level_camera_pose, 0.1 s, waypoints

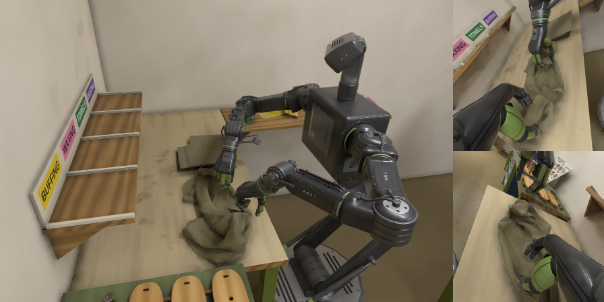R 14 780 1028, 0 100 0, -31 0 -95, 43, tips 15 18 124, 24 76 125, 6 75 125, -10 40 67, -22 39 59. L 83 711 803, 0 100 0, 78 0 -62, 43, tips 15 -18 125, 24 -76 126, 6 -76 125, -10 -40 66, -22 -39 60. Base. Camera 844, 0 52 85, 100 -1 0
R504695507500600500469500405043t500500500i500500500m500500500r500500500l500500500 L521678451500600500578500438043t500500500i500500500m500500500r500500500l500500500 B500500500

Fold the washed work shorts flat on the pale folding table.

R504698507500600500469500405043 L521678451500600500578500437043r500500499l500500499
